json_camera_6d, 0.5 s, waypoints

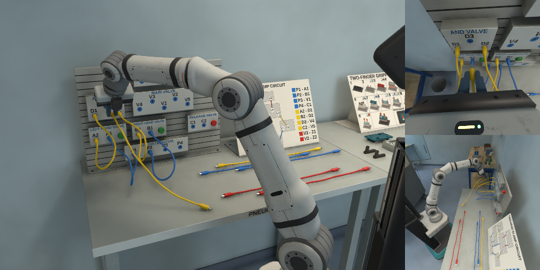R -301 -76 1101, -28 51 81, 89 -16 42, 12. Base. Camera 606, 0 -93 -37
{"arm": {"position": [-0.301, -0.076, 1.101], "rotation": [-0.345, -0.843, 0.413, 0.894, -0.162, 0.417], "gripper": 0.012}, "base": [0.000, 0.000, 0.000]}

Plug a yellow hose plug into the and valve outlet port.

{"arm": {"position": [-0.319, -0.086, 1.124], "rotation": [-0.286, -0.858, 0.426, 0.927, -0.136, 0.349], "gripper": 0.000}, "base": [0.000, 0.000, 0.000]}
